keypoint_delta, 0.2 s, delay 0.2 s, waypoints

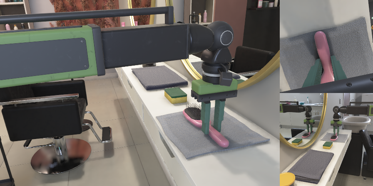R 188 334 569, 0 100 0, -97 0 -22, 25. Camera 358, -2 36 93, 100 5 0

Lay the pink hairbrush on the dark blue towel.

R500496500476500495525500506
